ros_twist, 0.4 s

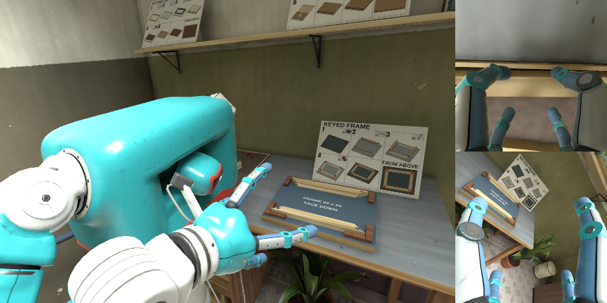R 329 -109 388, 19 95 -24, 98 -17 7, 126, tips 0 -73 123, 72 0 123, 0 72 123, -72 0 123. L -357 586 46, 1 0 -100, -72 69 -1, 68, tips 0 41 124, 41 0 123, 0 -41 123, -41 0 123. Base. Camera 448 -380 620, -49 78 -39, 86 51 -8

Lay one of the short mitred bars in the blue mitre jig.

right_twist: {linear: {x: 0.000, y: 0.000, z: 0.000}, angular: {x: 0.00, y: 0.00, z: 0.00}}
right_gripper: {position: 0.126}
right_thumb: {thumb_x: 0.000, thumb_y: 0.000, thumb_z: 0.000}
right_index: {index_x: 0.000, index_y: 0.000, index_z: 0.000}
right_middle: {middle_x: 0.000, middle_y: 0.000, middle_z: 0.000}
right_ring: {ring_x: 0.000, ring_y: 0.000, ring_z: 0.000}
left_twist: {linear: {x: -0.001, y: 0.001, z: -0.044}, angular: {x: 0.00, y: 0.00, z: 0.00}}
left_gripper: {position: 0.068}
left_thumb: {thumb_x: 0.000, thumb_y: 0.000, thumb_z: 0.000}
left_index: {index_x: 0.000, index_y: 0.000, index_z: 0.000}
left_middle: {middle_x: 0.000, middle_y: 0.000, middle_z: 0.000}
left_ring: {ring_x: 0.000, ring_y: 0.000, ring_z: 0.000}
cmd_vel: {linear: {x: 0.000, y: 0.000}, angular: {z: 0.000}}
